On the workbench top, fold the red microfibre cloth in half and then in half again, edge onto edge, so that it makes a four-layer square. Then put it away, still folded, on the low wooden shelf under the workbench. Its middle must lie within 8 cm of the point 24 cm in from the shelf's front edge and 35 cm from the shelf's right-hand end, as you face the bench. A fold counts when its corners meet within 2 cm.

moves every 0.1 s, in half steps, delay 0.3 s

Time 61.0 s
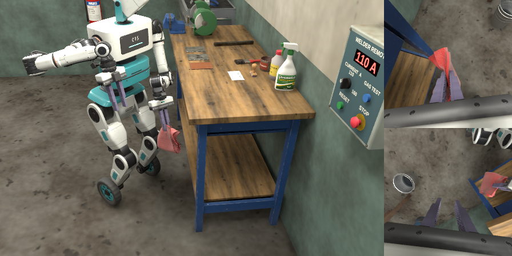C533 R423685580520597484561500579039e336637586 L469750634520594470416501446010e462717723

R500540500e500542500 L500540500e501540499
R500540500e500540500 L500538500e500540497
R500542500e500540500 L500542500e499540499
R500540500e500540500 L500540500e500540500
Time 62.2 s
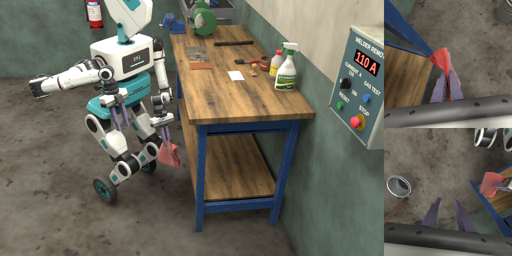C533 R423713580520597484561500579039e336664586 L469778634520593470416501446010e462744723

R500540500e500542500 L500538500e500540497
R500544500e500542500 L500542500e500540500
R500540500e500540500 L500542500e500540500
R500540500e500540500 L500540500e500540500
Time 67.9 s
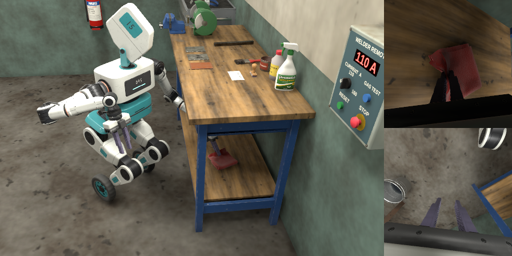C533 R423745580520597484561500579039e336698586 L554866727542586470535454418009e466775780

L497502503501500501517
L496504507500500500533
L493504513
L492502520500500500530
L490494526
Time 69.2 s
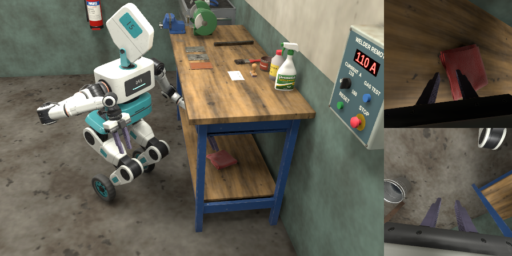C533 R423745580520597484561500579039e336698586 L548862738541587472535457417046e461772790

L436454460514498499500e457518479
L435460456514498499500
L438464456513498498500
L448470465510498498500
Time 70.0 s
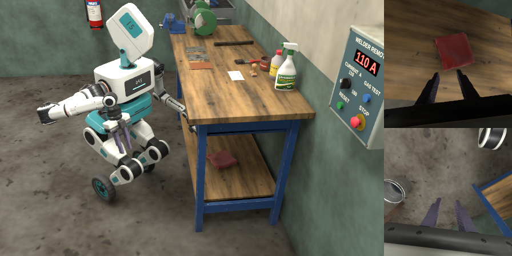C533 R423745580520597484561500579039e336698586 L525841725543590492537474411049e446776786

L500500500
hold
hold
hold
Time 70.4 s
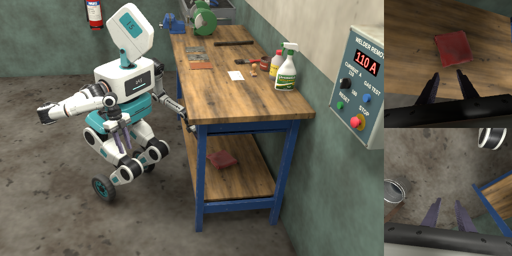C533 R423745580520597484561500579039e336698586 L522839723543590494538476410049e445777785

hold
hold
hold
hold
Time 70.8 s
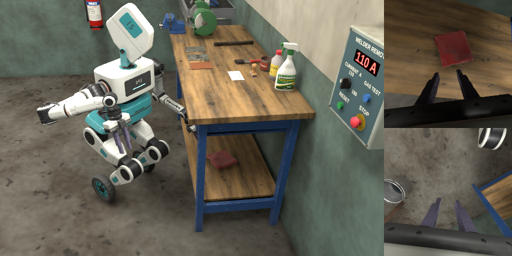C533 R423745580520597484561500579039e336698586 L522839723543590494538476410049e445777785

hold
hold
hold
hold
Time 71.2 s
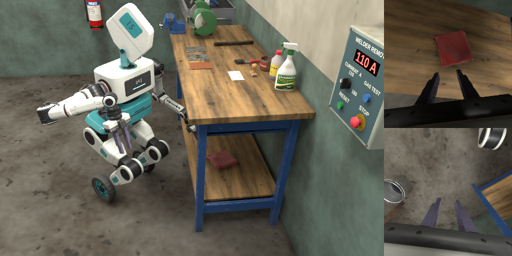C533 R423745580520597484561500579039e336698586 L522839723543590494537476410049e445777785

done
